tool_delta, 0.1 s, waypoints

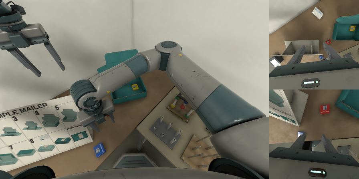R -148 496 180, 0 100 0, 84 0 54, 71. L -371 276 342, 0 100 0, 90 0 43, 84. Base. Head -2 50. Camera 628, 0 77 64, 100 0 0

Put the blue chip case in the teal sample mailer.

R453431548501500496501 L500500501 B500500500 E501498
